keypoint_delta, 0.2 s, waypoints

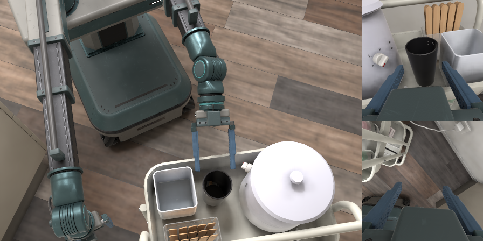R -231 1052 112, 0 100 0, -90 0 -44, 80. L 87 902 255, 6 37 -93, -100 0 -6, 76. Camera 1707, 0 92 38, 100 0 0

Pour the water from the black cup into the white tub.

R500500500500501500500501500 L499498521500496498500495498
